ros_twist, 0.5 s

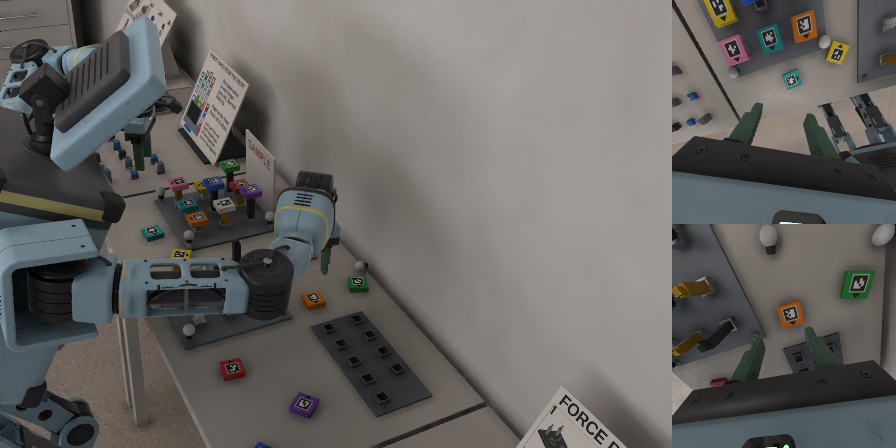R 592 -128 100, 0 0 -100, 99 -13 0, 56. L 361 305 208, 0 0 -100, -50 -86 0, 58. Base. Camera -59 -1319 1114, 43 72 -55, 88 -48 6

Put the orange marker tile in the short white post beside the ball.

right_twist: {linear: {x: 0.026, y: 0.005, z: -0.073}, angular: {x: 0.00, y: 0.01, z: 0.09}}
right_gripper: {position: 0.061}
left_twist: {linear: {x: 0.000, y: 0.000, z: 0.000}, angular: {x: 0.00, y: 0.00, z: 0.00}}
left_gripper: {position: 0.058}
cmd_vel: {linear: {x: 0.000, y: 0.000}, angular: {z: 0.000}}
